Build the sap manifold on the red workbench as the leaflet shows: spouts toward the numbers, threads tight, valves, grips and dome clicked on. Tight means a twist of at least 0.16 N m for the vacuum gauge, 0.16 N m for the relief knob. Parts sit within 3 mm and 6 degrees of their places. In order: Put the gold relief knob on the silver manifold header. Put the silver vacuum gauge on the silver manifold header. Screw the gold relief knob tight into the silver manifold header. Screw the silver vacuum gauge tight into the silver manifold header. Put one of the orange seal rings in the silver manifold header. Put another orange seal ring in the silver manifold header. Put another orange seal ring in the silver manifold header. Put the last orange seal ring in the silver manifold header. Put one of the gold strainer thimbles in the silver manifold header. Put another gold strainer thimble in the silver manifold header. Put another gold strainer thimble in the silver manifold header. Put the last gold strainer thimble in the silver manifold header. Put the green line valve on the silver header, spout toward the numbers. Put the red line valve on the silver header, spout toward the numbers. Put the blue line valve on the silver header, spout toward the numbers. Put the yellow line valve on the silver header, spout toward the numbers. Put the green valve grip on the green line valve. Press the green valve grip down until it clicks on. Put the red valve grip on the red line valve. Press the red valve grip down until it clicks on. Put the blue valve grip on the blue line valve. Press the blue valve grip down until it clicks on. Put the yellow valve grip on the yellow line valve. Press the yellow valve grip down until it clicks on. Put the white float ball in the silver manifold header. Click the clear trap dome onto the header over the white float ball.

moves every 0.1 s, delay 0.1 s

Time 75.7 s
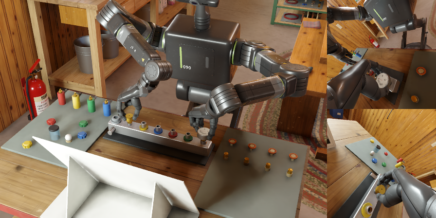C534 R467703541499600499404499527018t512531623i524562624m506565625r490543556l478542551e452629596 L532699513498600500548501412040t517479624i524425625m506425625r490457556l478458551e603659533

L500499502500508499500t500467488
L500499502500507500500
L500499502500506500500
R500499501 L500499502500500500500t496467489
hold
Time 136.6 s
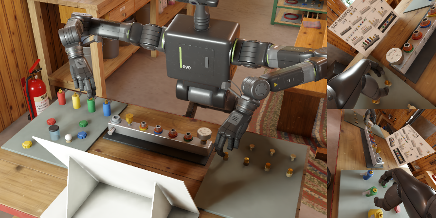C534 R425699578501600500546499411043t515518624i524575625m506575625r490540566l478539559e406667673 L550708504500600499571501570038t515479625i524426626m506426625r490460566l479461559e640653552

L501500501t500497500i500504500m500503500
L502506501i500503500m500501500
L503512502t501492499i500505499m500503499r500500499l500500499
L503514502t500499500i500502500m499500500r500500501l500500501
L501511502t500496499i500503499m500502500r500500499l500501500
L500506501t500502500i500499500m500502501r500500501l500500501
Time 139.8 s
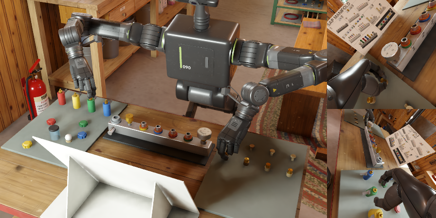C534 R425699578501600500546499411043t515518624i524575625m506575625r490540566l478539559e406667673 L551714504500600499571501570006t515464623i524444625m506443625r490460561l479460555e640655551

Ll500500498
Lr500499497l500499498
L501494501l500499498
L500485501e499492502
L499472501t501486495i498508497m500510495r500499499l500499499
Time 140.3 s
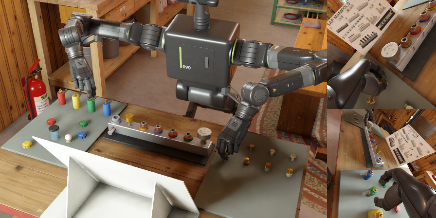C534 R425699578501600500546499411043t515518624i524575625m506575625r490540566l478539559e406667673 L551714504500600499571500570006t515464623i524445625m506443626r490459557l478459552e640655551

L497461502t501487496m500509496
L491454505r499498499
L484452509i498507498e487478499
L473458514e479473496
L463469519e472472493
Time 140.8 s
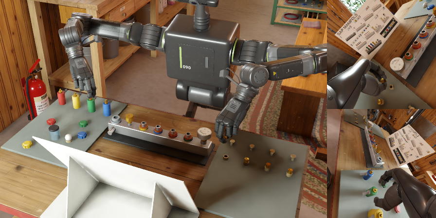C534 R425699578501600500546499411043t515518624i524575625m506575625r490540566l478539559e406667673 L547695506500600499571501570006t515465624i524445625m506444625r490457556l478458551e637648552

L455484522e466475490
L453496522e462478489
L457507520
L465514516
L478518511
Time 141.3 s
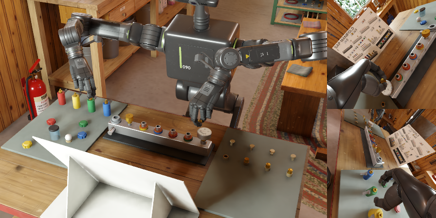C534 R424699578501600500546499411043t515518624i524575625m506575625r490540566l478539559e406667673 L524689516501600499571500570006t515465624i523445625m506444625r490457556l478458551e618635546

L489518506500500501500
L497514503
L500510501
L501505500
L501504500
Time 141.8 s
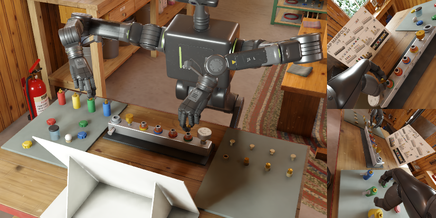C534 R425699578501600500546499411043t515518624i524575625m506575625r490540566l478539559e406667673 L519697519500600499571501570006t515465624i523445625m506444625r490457556l478458551e614637544

hold
hold
hold
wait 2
L501500501
L501502501
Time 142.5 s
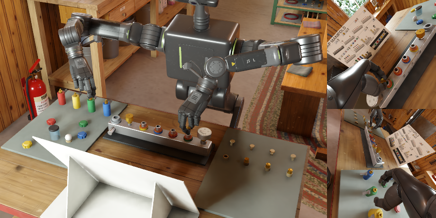C534 R424699578501600500546499411043t515518624i524575625m506575625r490540566l478539559e406667673 L519698518500600499571501570006t515465624i523445625m506444625r490457556l478458551e614637544

L502504501
L502505501
L502505501e500500500
L501505501e498499500
L501504501
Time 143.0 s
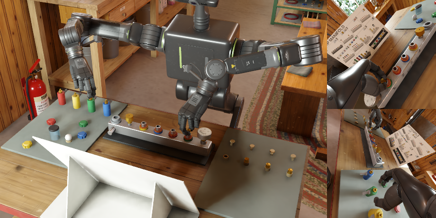C534 R424699578501600500546499411043t515518624i524575625m506575625r490540566l478539559e406667673 L519700519500600499571501570006t515465624i523445625m506444625r490457556l478458551e614638543

L501503500
L501502500
L501499500t501483494i499508497m500509496
Lt501481493i498508496m500509495
hold
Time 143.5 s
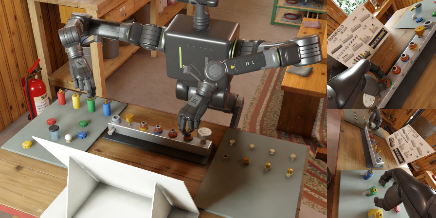C534 R424699578501600500546499411043t515518624i524575625m506575625r490540566l478539559e406667673 L519701519500600499571501570006t515465624i524445625m507444625r490457556l478458551e614638543

L502499501i498508497
hold
hold
Lt501484494i498508497m499509496
Lt500493498i499503499m499504498
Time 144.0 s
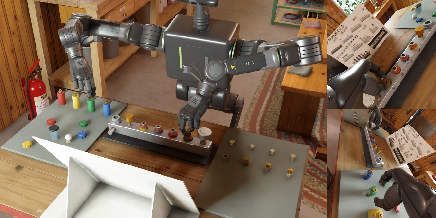C534 R424699578501600500546499411043t515518624i524575625m506575625r490540566l478539559e406667673 L519701519500600499571501570006t516465624i524445625m507444625r490457556l478458551e614638543

Lt500501500i500499500m500499500
L501499500
Lt500501500i500498500m501498500
Lt500502500i500498500m500498500
Lt500503500i500496500m500496500
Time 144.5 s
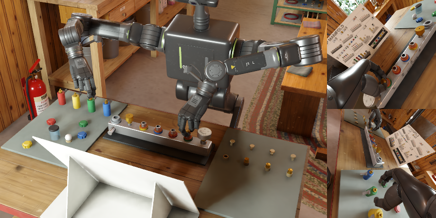C534 R424699578501600500546499411043t515518624i524575625m506575625r490540566l478539559e406667673 L519701519500600499571501570011t515468624i524443626m507441625r490457556l478458551e614638543

Lt500510500i500488500m500489500r500502504l501502502
Lt500508500r500501504l500501503
Lt500504500m499494500r500502507l501502506
Lr500500504
Lr500500503l500500502
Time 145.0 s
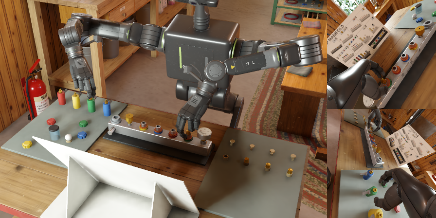C534 R424699578501600500546499411043t515518624i524575625m506575625r490540566l478539559e406667673 L519701519500600499571501570030t515476624i524431626m506431625r490459562l479461557e614638543

Lr500500502l500500502
Lr500500502
Ll501501502
Lr500500501
Lr500501501
L501493501
L502484500
L509473497
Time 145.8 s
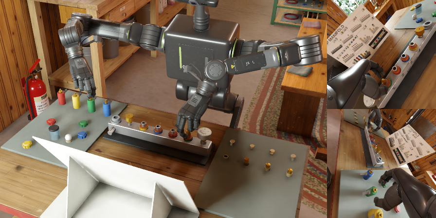C534 R424699578501600500546499411043t515518624i524575625m506575625r490540566l478539559e406667673 L519698519500600499571501570030t515475624i524430626m506431625r490460566l479461559e614637544

L518468493
L531476488
L542492483e535510512
L550505479
L551508477
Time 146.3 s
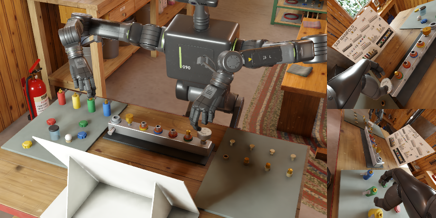C534 R424699578501600500546499411043t515518624i524575625m506575625r490540566l478539559e406667673 L532690513500600499571501570030t515475624i524430626m506431625r490460566l479461559e624639548

L550510478
L550510479
L550510480e530523516
L548510481e526521516
L539515485e521518514
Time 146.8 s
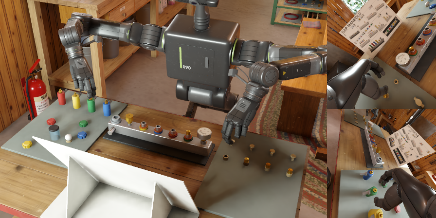C534 R425699578501600500546499411043t515518624i524575625m506575625r490540566l478539559e406667673 L557696502499600499571501570030t515475624i524430626m506431625r490460566l479461559e642651555

L528522489
L515524494
L507520497
L502513500
L501509501
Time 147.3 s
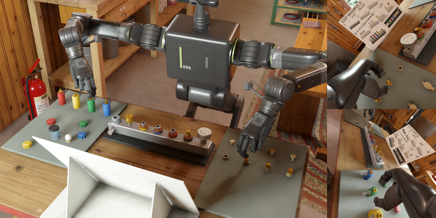C534 R425699578501600500546499411043t515518624i524575625m506575625r490540566l478539559e406667673 L567706497500600499571501570030t515475624i524430626m506431625r490460566l479461559e649658559

L500505501
L500503501
hold
hold
hold
L500506500
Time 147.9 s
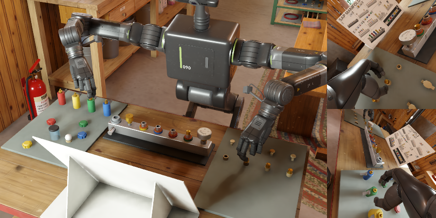C534 R425699578501600500546499411043t515518624i524575625m506575625r490540566l478539559e406667673 L567708498500600499571501570030t515475624i524430626m506431625r490460566l479461559e649659559

L499512500
L499515500
L500510501
L501506501
hold
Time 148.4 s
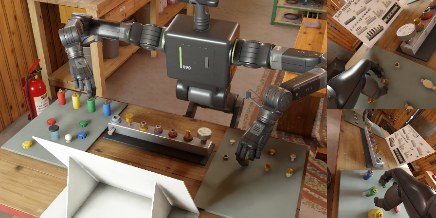C534 R425699578501600500546499411043t515518624i524575625m506575625r490540566l478539559e406667673 L567714497500600499571501570030t515475624i524430626m506431625r490460566l479461559e649661558

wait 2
Lt500496500i500506500m500505500
hold
Lt500496500i500506500m500505500
Lt500497500i500506500m500505500
L500499501t499497500i500506500m500505500
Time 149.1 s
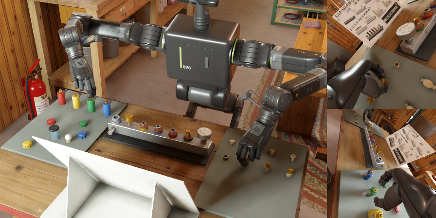C534 R425699578501600500546499411043t515518624i524575625m506575625r490540566l478539559e406667673 L567714497500600499571501570021t516472624i524436626m506436625r490460566l479461559e649661558

Lt499497500i500506500m500505500
Lt500496500i500506500m500505500
Lt500496500i500506500m500505500
Lt500496500i499506499m500505500
Lt500496499i499504499m500502499
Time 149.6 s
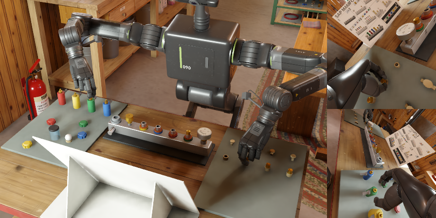C534 R425699578501600500546499411043t515518624i524575625m506575625r490540566l478539559e406667673 L567714497500600499571501570009t515467625i525445626m506443626r490460566l479461559e649661558

Lt501487496i498506497m500506497r500500498l500499498
Lt503479492i497510495m499509494r500500497l501500497
Lt503478491i497511495m499511494l501500497
Lt503478492i497512495m499512494r500500497l501499497
Lr500500497l501499498
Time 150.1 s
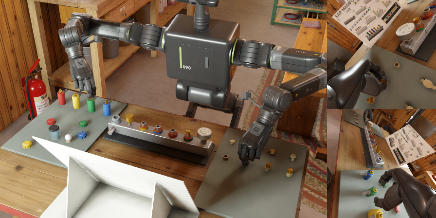C534 R425699578501600500546499411043t515518624i524575625m506575625r490540566l478539559e406667673 L567714497500600499571501570005t515465624i524446625m506444625r490460563l479461557e649661558

Ll500500498
Lr500499497l500500498
hold
L501494501
L500484501t502480492r500499498l500499498
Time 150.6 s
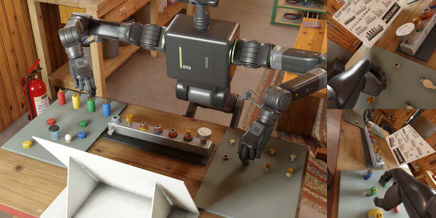C534 R425699578501600500546499411043t515518624i524575625m506575625r490540566l478539559e406667673 L567714498500600499571501570005t515465624i524446625m505444625r490459559l479460553e649661558

L496472503e497489500
L489461506e493482498
L479457510r500499499l500499499
L467460514
L458470518
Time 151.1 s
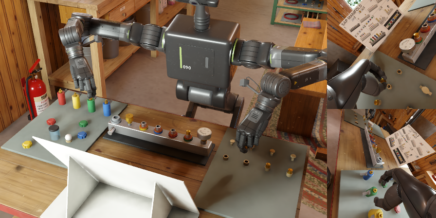C534 R425699578501600500546499411043t515518624i524575625m506575625r490540566l478539559e406667673 L563700499500600499571501570005t515465624i524447625m505444625r490458557l478459551e647655557

L453478521e471472486
L451484523e467472486
L450489523e464474486
L448493523e460476486
L449495523e458477488
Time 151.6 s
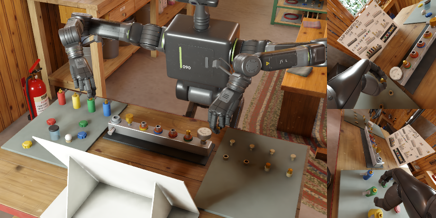C534 R425699578501600500546499411043t515518624i524575625m506575625r490540566l478539559e406667673 L540690509500600499571501570004t515464624i524447625m505444625r490457556l478458551e632642550

L449495524e456479490
L450496524e454482491
L455502522e456486493
L462510518e462491494
L474516512
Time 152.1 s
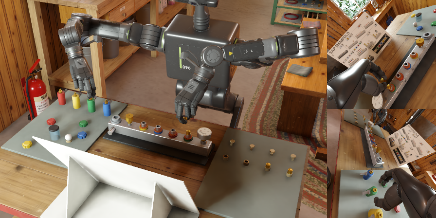C534 R424699578501600500546499411043t515518624i524575625m506575625r490540566l478539559e406667673 L512689521500600499571500570004t515464624i524447625m505444625r490457556l478458551e606631545

L487517506
L496515503
L500511501
L501506501
L501504501
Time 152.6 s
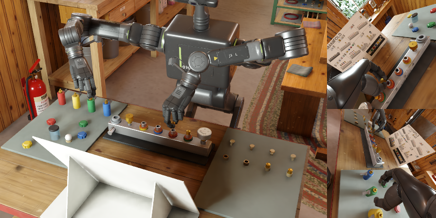C534 R425699578501600500546499411043t515518624i524575625m506575625r490540566l478539559e406667673 L506696524500600499571501570004t515464624i524447625m505444625r490457556l478458551e601632543

hold
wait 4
L502499500
Lt501480492m500513493
hold
L502499501
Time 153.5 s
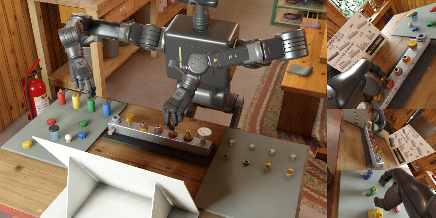C534 R424699578501600500546499411043t515518624i524575625m506575625r490540566l478539559e406667673 L506698524500600499571501570004t514465624i524447625m505444625r490457556l478458551e601633543

hold
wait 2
L500500502
L499502503
L500504504
L501505502
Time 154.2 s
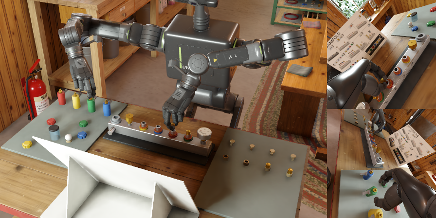C534 R424699578501600500546499411043t515518624i524575625m506575625r490540566l478539559e406667673 L506698524500600499571501570004t514465624i524447625m506444625r490457556l478458551e601633542

L501505501
L501505500
L501504501
L501503501
hold
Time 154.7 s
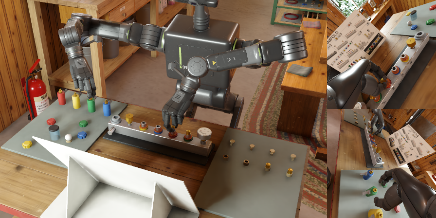C534 R424699578501600500546499411043t515518624i524575625m506575625r490540566l478539559e406667673 L506701524500600499571501570004t514465624i524447625m506444625r490457556l478458551e600634542

hold
Lt501489497i499505498m500506497
Lt500499500i500499500m500500501
Lt500501500m500499500
Lt500501499i500498500m500498500
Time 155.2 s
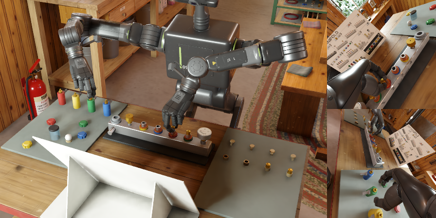C534 R424699578501600500546499411043t515518624i524575625m506575625r490540566l478539559e406667673 L506701525500600499571501570006t514466624i524447625m506444625r490457556l478458551e600634542

Lt500501499i500498500m500497500
Lt500502500i500497500m500496501
Lt500508500i500488500m500489501r500501502l500501503
Lt501510500i500487500m501484501r500502506
Lt501506500m501489500l501502506
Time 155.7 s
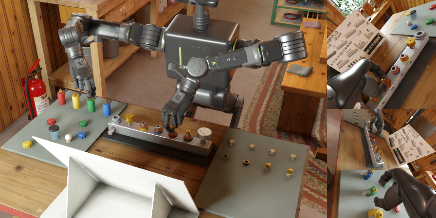C534 R424699578501600500546499411043t515518624i524575625m506575625r490540566l478539559e406667673 L506701525500600499571501570016t514471624i524441625m505439625r490458557l478459551e600634542

Lt501501500m501497500l500501504
Lr500500502l500500503
Lm500502500r500500502l500500502
Lr500500502
Lr500500502
L501498500r500500502l501500501
